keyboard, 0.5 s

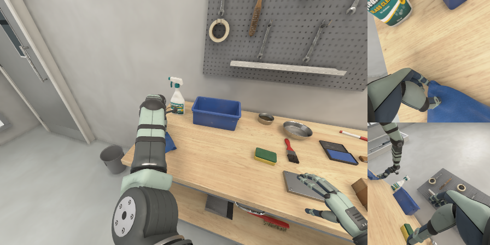R 358 419 203, -20 64 74, -18 -76 62, 81, tips 13 -10 103, 18 89 104, 3 90 105, -11 90 102. L -114 560 638, 8 77 -63, 9 -63 -77, 17, tips 13 -18 105, 13 -59 105, 5 -36 60, -8 -34 55. Camera 583, 0 60 80, 100 0 0

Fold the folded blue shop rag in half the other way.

L> a2 r32 w24 i1 e3 z8 thumb 0 7 0 index 0 -7 0 middle 0 0 1
